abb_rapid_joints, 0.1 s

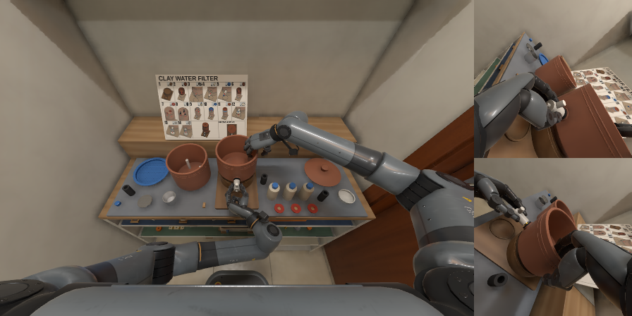R joints 47 53 -53 103 84 -53 -47, 587 -88 191, 26 0 -97, 0 100 0, 36, tips 17 20 123, 26 73 125, 6 74 124, -15 73 121. L joints 21 4 -83 69 -50 -112 -142, 457 2 128, 100 3 1, 2 -98 21, 16, tips 17 -28 123, 25 -61 125, 6 -61 124, -14 -43 57. Torso joints 760. Base. Head 0 50. Camera 127 0 710, 64 0 -77, 0 -100 0
T_ROB_R: MoveAbsJ [47.1,53.3,-52.6,103.0,83.6,-53.5,-47.0], vmax, fine, tool0;
T_ROB_R: g_MoveTo 36.5;
T_ROB_R: Set_thumb [16.5,20.5,123.4];
T_ROB_R: Set_index [25.9,73.3,124.9];
T_ROB_R: Set_middle [5.6,73.6,124.3];
T_ROB_R: Set_ring [-15.0,73.4,120.6];
T_ROB_L: MoveAbsJ [20.9,4.2,-82.6,68.9,-50.1,-112.4,-142.2], vmax, fine, tool0;
T_ROB_L: g_MoveTo 16.2;
T_ROB_L: Set_thumb [16.6,-28.1,123.1];
T_ROB_L: Set_index [24.7,-60.7,125.0];
T_ROB_L: Set_middle [5.6,-61.0,124.3];
T_ROB_L: Set_ring [-13.5,-42.6,56.7];
Set_torso [759.7];
Set_base [0.0,0.0,0.0];
Set_head [0.0,50.0];

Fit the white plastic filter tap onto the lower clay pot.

T_ROB_R: MoveAbsJ [47.1,53.2,-52.6,102.8,83.7,-53.5,-47.1], vmax, fine, tool0;
T_ROB_R: g_MoveTo 36.6;
T_ROB_R: Set_thumb [16.6,20.6,123.5];
T_ROB_R: Set_index [26.2,73.5,124.9];
T_ROB_R: Set_middle [5.6,74.4,124.0];
T_ROB_R: Set_ring [-15.3,73.2,120.7];
T_ROB_L: MoveAbsJ [21.0,4.2,-82.4,68.7,-50.0,-112.3,-142.2], vmax, fine, tool0;
T_ROB_L: g_MoveTo 3.4;
T_ROB_L: Set_thumb [16.5,-27.0,123.1];
T_ROB_L: Set_index [24.7,-61.7,125.1];
T_ROB_L: Set_middle [5.6,-62.1,124.3];
T_ROB_L: Set_ring [-13.3,-42.0,57.2];
Set_head [0.2,50.0];
